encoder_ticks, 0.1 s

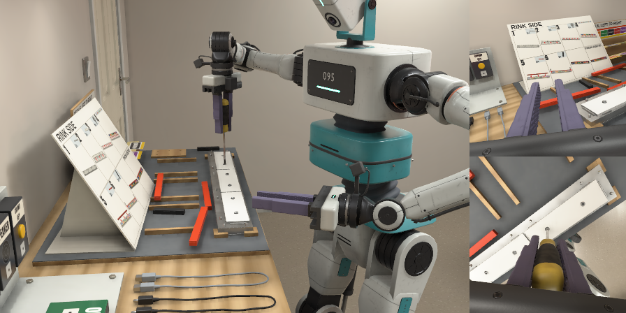R joints 98 82 -78 133 -75 103 120, 301 -322 153, 0 0 -100, -91 -41 0, 29. L joints -2 82 -34 119 -135 -27 17, 466 213 130, 69 -72 0, -72 -69 0, 24. Torso joints 399. Base. Camera 972 1128 531, -42 -86 -28, -90 44 -1
3163,2977,1161,3566,1195,3224,3410,29,2028,2984,1663,3405,513,1741,2238,24,399,0,0,2048

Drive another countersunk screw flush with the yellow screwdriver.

3154,2971,1179,3563,1198,3234,3202,19,2028,2984,1663,3405,513,1741,2238,24,399,0,0,2048
